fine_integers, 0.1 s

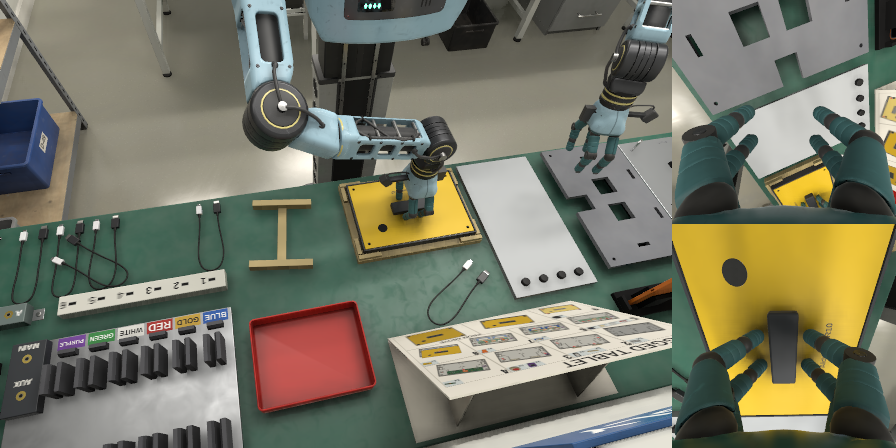R 329 37 848, -1 0 -100, -100 1 1, 40, tips 19 -28 131, 19 28 131, -19 28 131, -19 -27 131. L 343 420 956, 21 -1 -98, 92 -35 20, 60, tips 18 38 131, 19 -38 131, -19 -38 131, -19 38 131. Base. Camera 797 -282 1631, -49 15 -86, 22 98 5
32894,3737,84848,22106,-22233,-142,3960,1878,-2814,13056,1857,2766,13102,-1857,2764,13082,-1857,-2747,13063,34321,42001,95558,24694,17145,2524,6000,1809,3797,13071,1857,-3823,13111,-1857,-3824,13100,-1857,3816,13114,0,0,0

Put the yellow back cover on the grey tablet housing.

32920,3703,85000,22096,-22229,-157,4722,1878,-3414,13056,1857,3015,13101,-1857,3012,13080,-1857,-3264,13059,34400,41890,95573,24807,17044,2661,6005,1810,3804,13069,1857,-3819,13117,-1857,-3888,13091,-1857,3845,13116,3,8,0
